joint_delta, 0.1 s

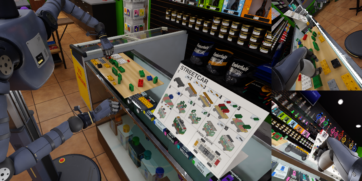R joints 1 37 -54 114 -91 -35 113, 450 -51 74, 78 37 -50, 45 21 87, 0, tips 21 44 80, 17 48 125, 6 43 74, -10 40 66, -22 39 60. L joints 31 103 -70 93 150 -49 -102, 326 525 78, 0 1 -100, -52 85 0, 13, tips 15 -26 125, 15 -65 126, 7 -44 74, -10 -40 66, -21 -39 59. Torso joints 865. Base. Camera 511 -748 674, 2 82 -58, 100 -3 0

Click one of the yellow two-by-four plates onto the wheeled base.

Rt500501500i500499499m500500500r500500500l500500500 L500500500500500500500495t500495499i501505499m499500500r500500500l500500500 B500500500
